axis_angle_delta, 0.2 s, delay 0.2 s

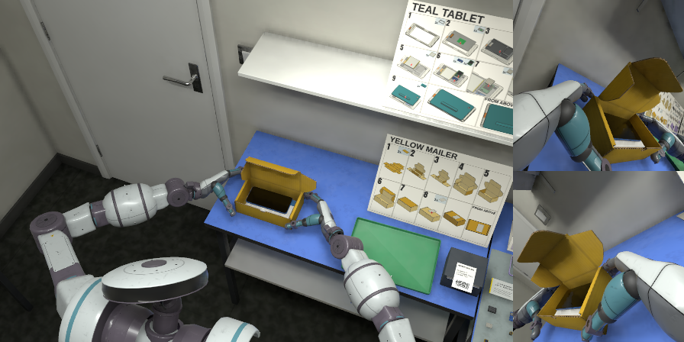R 757 -162 841, 2 94 -34, 100 -2 0, 119, tips 21 -8 154, 31 139 149, 6 134 154. L 772 38 840, -6 -94 -34, -100 6 0, 119, tips 22 36 139, 29 -150 140, 5 -150 140. Base. Camera -277 -493 2487, 56 25 -79, 34 -94 -6

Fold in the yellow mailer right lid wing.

right position: 0.0 0.0 -0.1; rotation: -0.52 0.67 0.53 0.3; gripper: 10.9; thumb: 0.0 3.0 0.4; index: 0.0 -1.4 0.5; middle: -0.1 -1.6 0.2
left position: -0.1 -0.4 -0.1; rotation: 0.53 0.76 0.38 0.1; gripper: 11.9; thumb: 0.0 -0.4 0.2; index: 0.0 0.4 0.3; middle: 0.0 0.3 0.3
base: 0.0 0.0 0.0
